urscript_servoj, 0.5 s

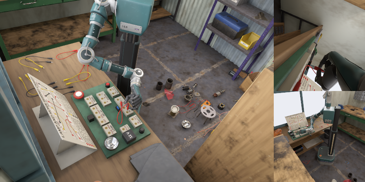R joints 54 7 -106 95 -28 -89 26, 517 118 871, 83 -49 -28, 52 85 7, 0, tips 18 35 106, 19 56 108, 6 46 62, -10 43 56, -22 42 50. Torso joints 722. Base. Camera 1211 182 1791, -67 -3 -74, -19 97 14
servoj([0.9431, 0.1180, -1.8471, 1.6651, -0.4970, -1.5520, 0.4617])
rq_move(254)
set_thumb([0.018, 0.035, 0.106])
set_index([0.019, 0.056, 0.108])
set_middle([0.006, 0.046, 0.062])
set_ring([-0.010, 0.043, 0.056])
set_little([-0.022, 0.042, 0.050])
set_torso([0.722])
set_base([0.000, 0.000, 0.0000])

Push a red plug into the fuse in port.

servoj([0.9291, 0.1065, -1.8701, 1.6244, -0.5207, -1.5423, 0.5031])
rq_move(255)
set_thumb([0.018, 0.042, 0.103])
set_index([0.020, 0.049, 0.105])
set_little([-0.021, 0.042, 0.051])
